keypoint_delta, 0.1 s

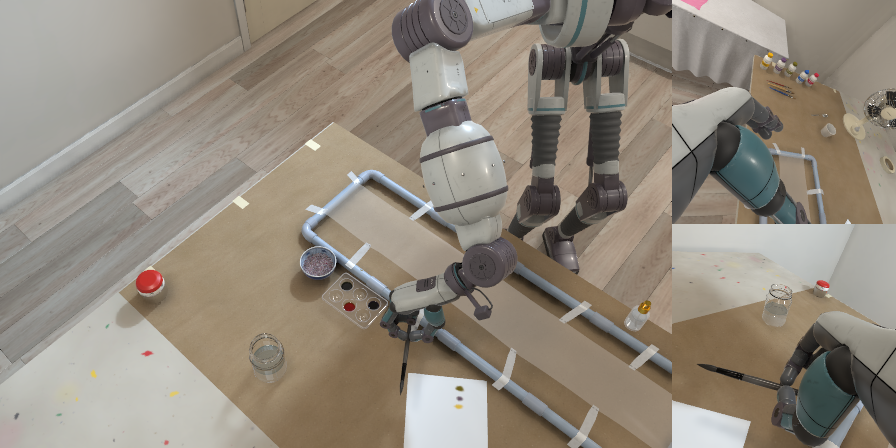R 102 1180 587, -13 96 -26, -97 -7 23, 0, tips 24 44 133, 28 66 135, 9 55 82. L 683 873 732, -66 51 -56, -74 -32 59, 119, tips 21 13 152, 30 -130 154, 6 -130 154. Camera 1282, -3 80 60, 100 4 0

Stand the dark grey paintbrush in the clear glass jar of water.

R476458482489507541489503536t501504499i501496498m500500500 L500500500
